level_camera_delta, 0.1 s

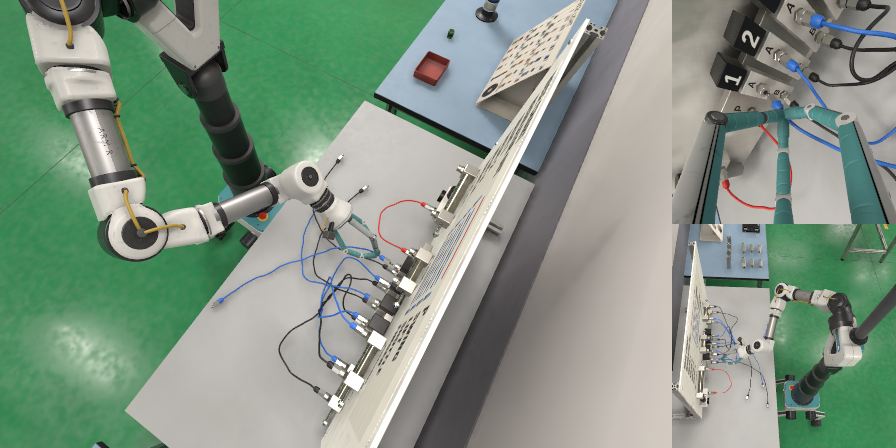R 123 900 302, 66 63 -40, -54 77 33, 0, tips 0 -4 197, 5 2 198, -5 2 198. Base. Camera 1038, 2 92 39, 100 -2 0

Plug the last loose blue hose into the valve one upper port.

R509499495499500499517t500514494i480489490m521489490 B500500500
